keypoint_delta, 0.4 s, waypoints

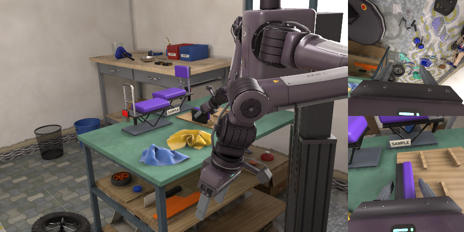R 124 576 1740, -51 64 58, 75 0 66, 68. L 63 448 664, -25 95 16, -61 -3 -79, 74. Base. Camera 630, -2 32 95, 100 5 0

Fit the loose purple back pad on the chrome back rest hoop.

R500501499529499527472498477 L500500500 B500500500
